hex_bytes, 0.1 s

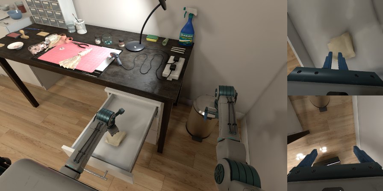R 395 702 474, 14 99 -7, 86 -16 -48, 110. L -184 791 479, -5 97 25, 62 23 -75, 16. Head 21 46. Camera 1371, 0 72 69, 100 0 0

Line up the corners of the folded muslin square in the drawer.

8008008008008008000008367D08177CD7C5731DA1800800
